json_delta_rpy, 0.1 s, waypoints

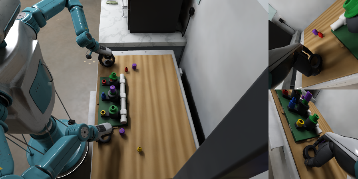R 438 -214 27, 0 0 -100, 86 51 0, 33, tips 15 13 124, 15 78 125, 6 45 63. L 435 274 27, 0 0 -100, -96 -27 0, 30, tips 15 -21 124, 16 -87 126, 6 -45 63. Base. Camera 526 -589 900, 6 60 -80, 100 -6 3

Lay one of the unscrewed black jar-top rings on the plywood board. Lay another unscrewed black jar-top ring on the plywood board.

{"right": {"position": {"x": 0.0, "y": 0.0, "z": 1.0}, "rotation": {"roll": -0.1, "pitch": 0.1, "yaw": 0.0}, "grip": 0.40, "thumb": {"thumb_x": -0.1, "thumb_y": -3.1, "thumb_z": 0.1}, "index": {"index_x": -0.2, "index_y": 3.0, "index_z": 0.2}, "middle": {"middle_x": 0.0, "middle_y": 0.1, "middle_z": 0.0}}, "left": {"position": {"x": 0.0, "y": 1.0, "z": 1.0}, "rotation": {"roll": -0.1, "pitch": 0.0, "yaw": 0.9}, "grip": 0.36, "thumb": {"thumb_x": -0.2, "thumb_y": 3.0, "thumb_z": -0.2}, "index": {"index_x": -0.1, "index_y": -3.1, "index_z": -0.1}, "middle": {"middle_x": 0.0, "middle_y": 0.0, "middle_z": 0.4}}, "base": {"forward": -0.5, "left": 0.4, "turn_left": 0.0}}
